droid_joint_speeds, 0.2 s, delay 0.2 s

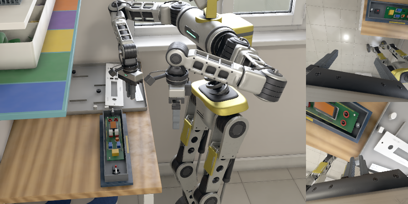R joints 85 48 -108 129 74 -75 61, 313 -159 99, 0 0 -100, 37 -93 0, 14. L joints 111 80 -90 111 -79 108 -172, 358 380 318, 0 0 -100, -42 -91 0, 110. Torso joints 476. Base. Camera 894 1469 1075, -33 -80 -51, -92 39 -1

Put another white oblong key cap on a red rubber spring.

[0.03, -0.22, 0.05, -0.32, 0.15, 0.01, -0.74, 1.00, 0.00, 0.00, 0.00, 0.00, 0.00, 0.00, 0.00, 0.00, 0.000, 0.000, 0.000, 0.00]
